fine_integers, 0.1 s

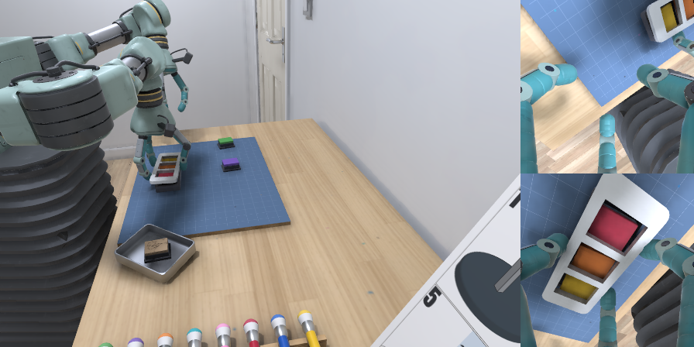R 411 -23 45, 0 0 -100, -99 -15 0, 69, tips 0 -49 147, 34 22 146, -33 20 146. L 388 168 125, 10 -33 -94, 17 -92 34, 65, tips 0 40 147, 35 -20 146, -35 -20 147. Base. Camera 668 -758 412, -3 88 -47, 100 2 -3
41061,-2280,4464,23767,-20528,45,6946,0,-4870,14669,3422,2187,14614,-3319,2026,14576,38791,16777,12538,27811,2683,916,6534,0,4047,14673,3531,-2047,14645,-3528,-2035,14666,0,0,0

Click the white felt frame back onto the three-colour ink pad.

41124,-2323,5442,23766,-20526,44,4845,0,-3170,14369,1922,987,14214,-2219,1126,14277,38789,16769,12541,27809,2683,917,6541,0,4055,14671,3539,-2042,14639,-3518,-2067,14648,5,-9,-5
